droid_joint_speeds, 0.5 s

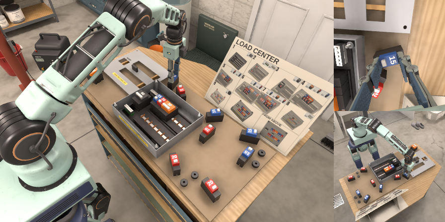R joints -4 63 23 62 -24 60 -81, 645 176 77, -1 0 -100, 95 32 -1, 37. Torso joints 426. Base. Camera 80 -432 774, 43 50 -75, 75 -66 -1

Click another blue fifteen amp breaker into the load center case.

[0.02, -0.18, 0.04, 0.01, 0.05, 0.17, -0.02, 0.82, 0.000, 0.000, 0.000, 0.000]
